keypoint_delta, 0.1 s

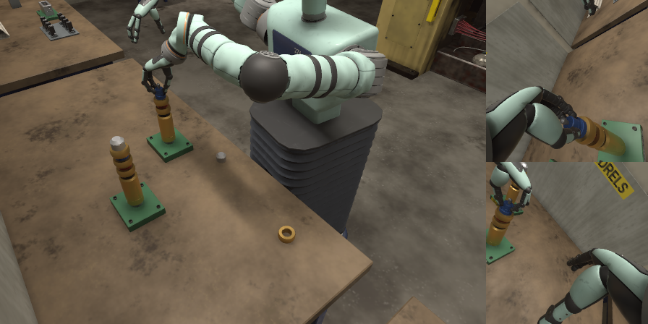R -291 437 1047, 0 100 0, -75 0 -66, 81, tips 13 -10 103, 18 89 104, 3 89 105. L -230 498 832, -5 100 0, 100 5 -6, 13, tips 12 -25 104, 20 -50 105, 4 -52 105. Base. Camera 705, 0 68 73, 100 0 0

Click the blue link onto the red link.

R500500500 L500501501488498500514500498t500501500i500499500m499500500 B500500500
